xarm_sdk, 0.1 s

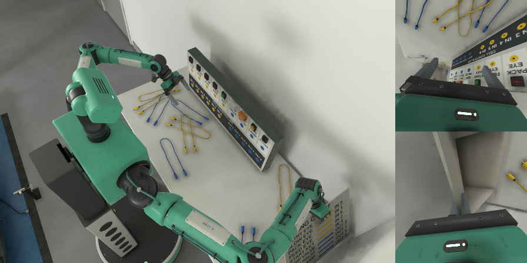R 563 -696 1017, 11 -51 -85, 11 86 -50, 3. L 534 158 1067, 22 -60 -77, 94 34 0, 110. Base. Camera -26 -627 2127, 37 43 -82, 77 -64 0
right.set_servo_cartesian([562.8, -696.4, 1017.5, -149.6, 8.6, 177.6])
right.set_gripper_position(22)
left.set_servo_cartesian([534.1, 157.9, 1066.6, -179.8, 39.9, 110.1])
left.set_gripper_position(850)
base.move(0.0, 0.0, 0.0)

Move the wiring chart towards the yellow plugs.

right.set_servo_cartesian([562.9, -696.9, 1017.0, -149.5, 8.6, 177.6])
right.set_gripper_position(280)
left.set_servo_cartesian([534.0, 157.9, 1066.6, -179.8, 40.0, 110.1])
base.move(-0.1, 0.0, 0.0)
